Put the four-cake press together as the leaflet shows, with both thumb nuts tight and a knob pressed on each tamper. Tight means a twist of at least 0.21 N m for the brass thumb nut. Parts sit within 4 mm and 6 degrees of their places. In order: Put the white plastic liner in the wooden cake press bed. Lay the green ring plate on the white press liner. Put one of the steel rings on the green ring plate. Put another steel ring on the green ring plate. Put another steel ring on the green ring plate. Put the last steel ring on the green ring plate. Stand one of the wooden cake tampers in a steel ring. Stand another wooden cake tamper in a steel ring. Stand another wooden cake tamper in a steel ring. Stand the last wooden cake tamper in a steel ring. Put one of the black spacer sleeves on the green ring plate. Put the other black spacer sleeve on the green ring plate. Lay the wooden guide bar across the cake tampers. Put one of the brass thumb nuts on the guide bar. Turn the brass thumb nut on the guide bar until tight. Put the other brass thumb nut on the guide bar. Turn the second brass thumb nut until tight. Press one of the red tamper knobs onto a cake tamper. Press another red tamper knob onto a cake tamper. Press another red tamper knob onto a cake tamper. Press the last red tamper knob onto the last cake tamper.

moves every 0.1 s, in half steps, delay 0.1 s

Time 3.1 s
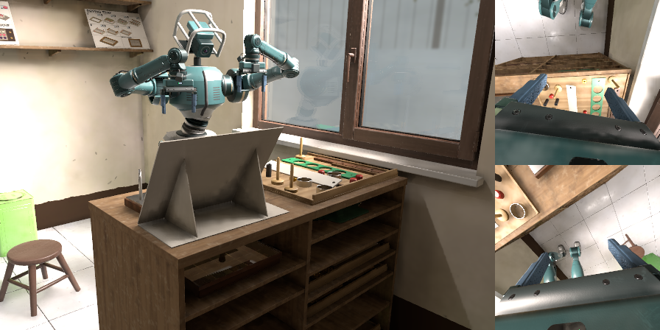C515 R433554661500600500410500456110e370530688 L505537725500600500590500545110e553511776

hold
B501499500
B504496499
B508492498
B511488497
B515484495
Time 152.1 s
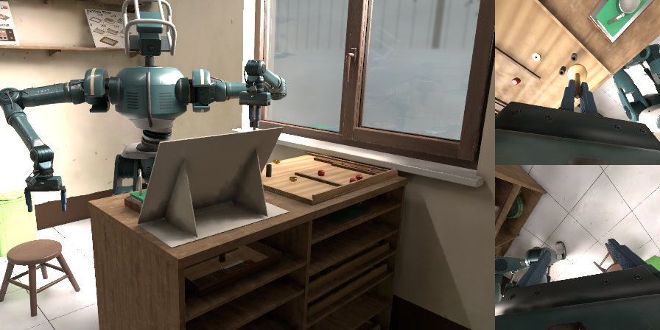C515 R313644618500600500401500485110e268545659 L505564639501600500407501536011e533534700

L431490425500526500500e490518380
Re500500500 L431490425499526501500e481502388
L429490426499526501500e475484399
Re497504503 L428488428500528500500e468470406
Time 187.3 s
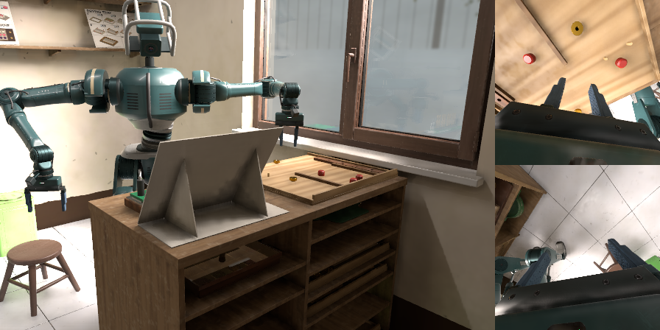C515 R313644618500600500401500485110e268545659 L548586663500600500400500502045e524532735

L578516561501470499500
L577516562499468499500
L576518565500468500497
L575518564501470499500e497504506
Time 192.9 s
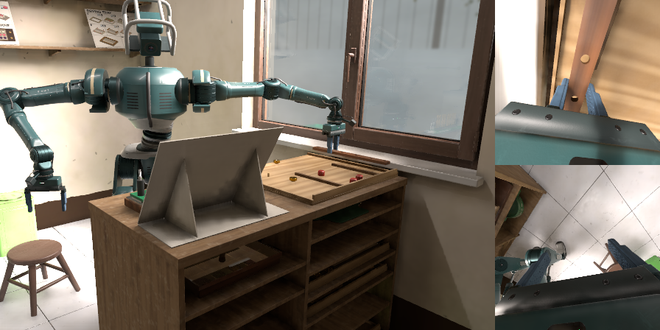C515 R313644618500600500401500485110e268545659 L598603711500600500428500431033e527534729

L482484487499510499500
L469474482497516500500
L458466479499518501500e479490539
L450458474500524500500
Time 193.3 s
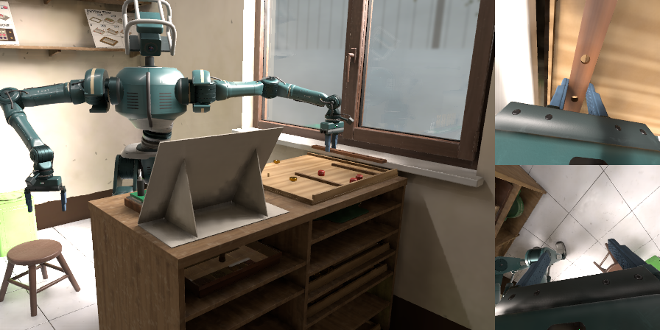C515 R313644618500600500401500485110e268545659 L594599708500600500422500438033e523531735

L446452466500528500500
L441452465500530500500
L441454465499530501500e482490528
L441458462499530501500
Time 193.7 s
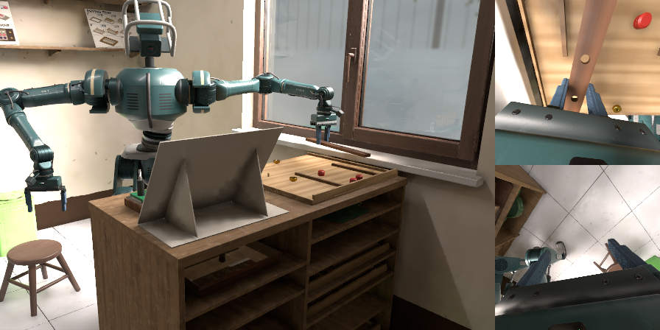C515 R313644618500600500401500485110e268545659 L583590701501600500412501453033e519528741

L441464456499530501500
L440476452500532500500
L440482452499532501500
L443486452499530501500e500504500
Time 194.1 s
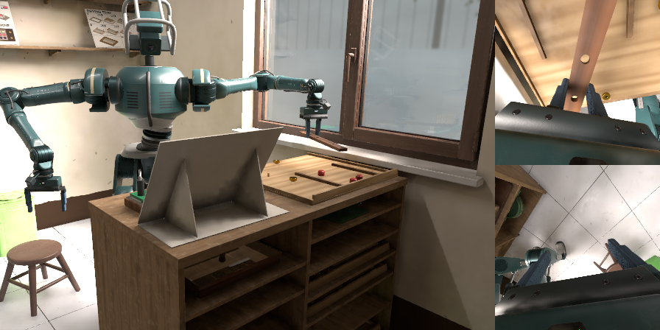C515 R313644618500600500401500485110e268544658 L569582691501600500403501478033e517526745

L443486452499530501500
L442486448500530500500
L440486446500530500500
L440488449499530501500
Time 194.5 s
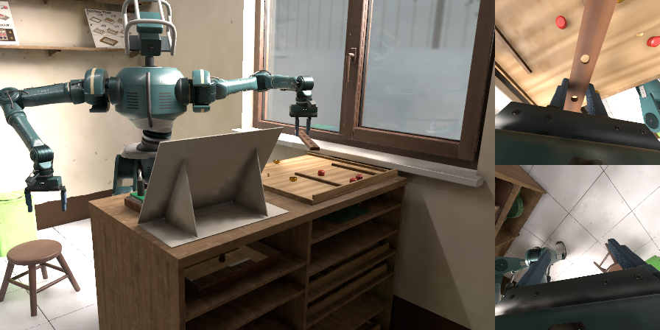C515 R313644618500600500401500485110e268545659 L557579680501600500400501500033e518526744

L440488452499530501500e512510483
L440488452500530500500
L440488449500530500500
L440488452499530501500
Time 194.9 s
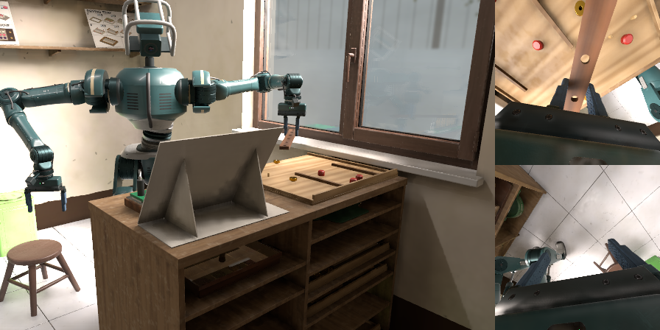C515 R313644618500600500401500484110e268545659 L544576669501600500403501523033e521528739

L439490453499530501500
L436494451499528501500
L433496448500524500500
L435498446500520500500
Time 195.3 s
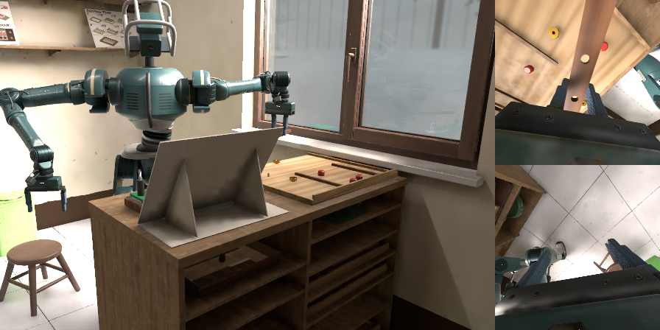C515 R313644618500600500401500485110e268545659 L530575658501600500410501543033e525529731

L439498445499518501500
L439498442500516503500
L436500439499516501500
L433500439499516501500
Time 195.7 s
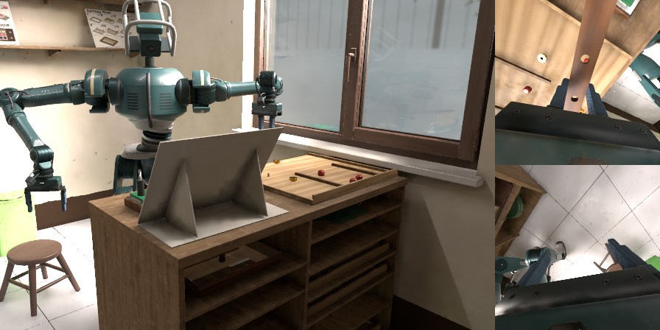C515 R313644618500600500401500485110e268545659 L517574646500600500416500555033e531532717

L430498442500514500500
L430498442500514500500
L433500442499514501500e502516410
L435500441499514501500
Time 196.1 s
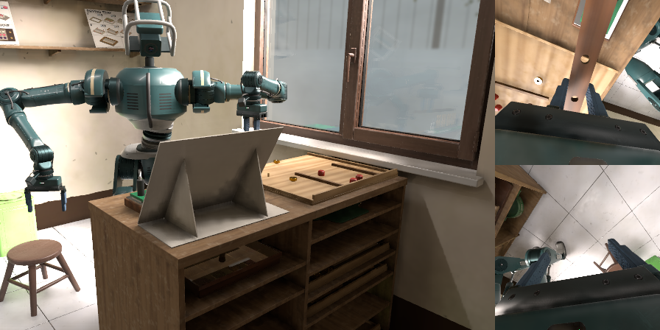C515 R313644618500600500401500485110e268545659 L504574635501600500422501563033e533536701

L433500439499512501500e489512405
L435500441499508501500
L438498441497506500500
L435500441
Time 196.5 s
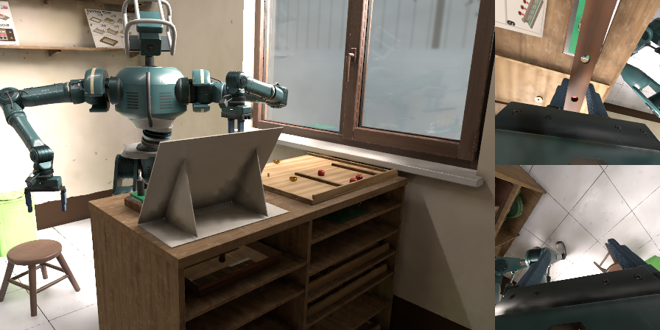C515 R313644618500600500401500485110e268545658 L488574620500600500428500569033e530539676

L433500439500504500500
L439502442e466496424
L447504448499502501500e470482440
Re500500500 L456502457
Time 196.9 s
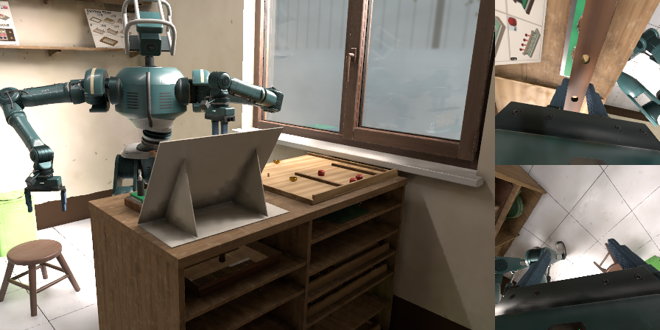C515 R313644618500600500401500485110e268545659 L476575608501600500430500571033e524540662

L461502465499502501500
L474510478
L485520490
L494518497
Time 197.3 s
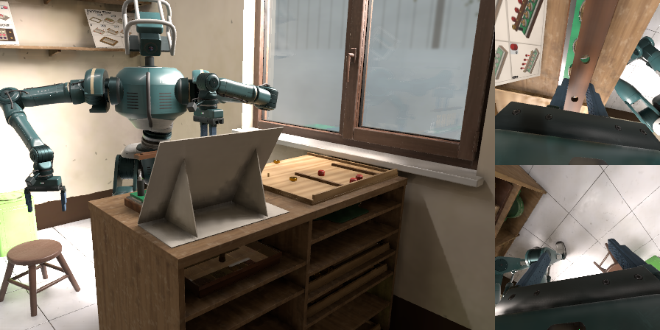C515 R313644618500600500401500485110e268545659 L468576601501600500430500572033e519538653

L497516503
L499510501
hold
hold
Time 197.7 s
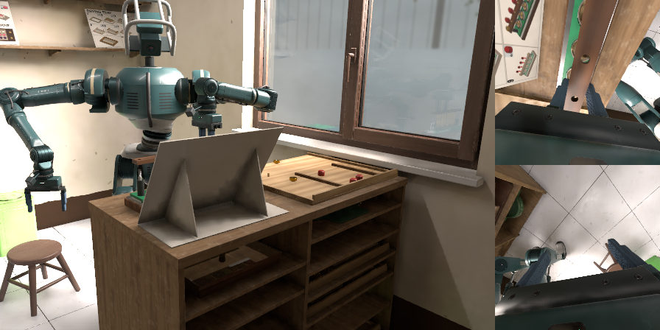C515 R313644618500600500401500485110e268545659 L467580600501600500430501572033e518539653

hold
L500502500
L500506500
L500510500
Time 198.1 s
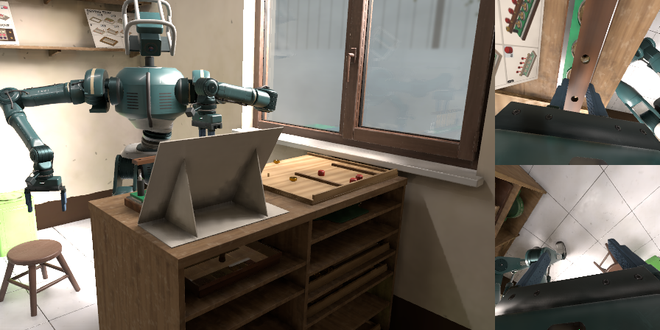C515 R313644618500600500401500485110e268545659 L467580600500600500430501572033e518539653

L500510500
L499508501499502501500
L499506501
hold
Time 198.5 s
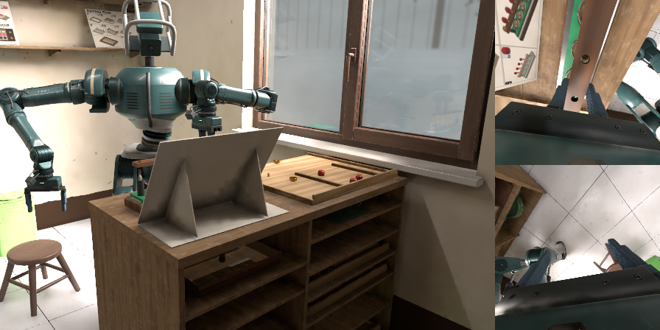C515 R313644618500600500401500485110e268545659 L467582601500600499431501572033e519540654

hold
hold
L499500499500498500500
hold
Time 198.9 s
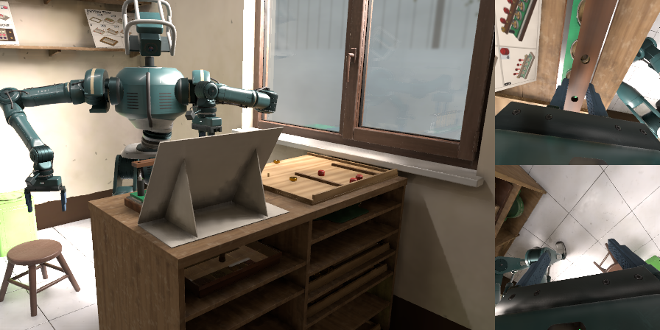C515 R313644618500600500401500485110e268545659 L467582601500600499431501572033e519541654

L500500497
L500500497
hold
hold
